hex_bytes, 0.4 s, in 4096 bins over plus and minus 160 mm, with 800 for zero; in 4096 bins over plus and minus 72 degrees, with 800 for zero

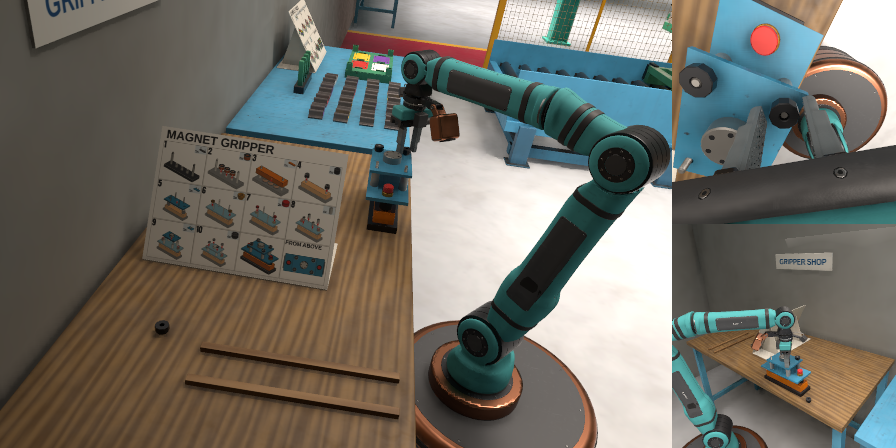R 260 575 1392, 0 100 0, 87 0 50, 36. Base. Camera 745, 6 52 85, 99 -11 0

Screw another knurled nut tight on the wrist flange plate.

7FA80480680B7FDD30FFF800800800
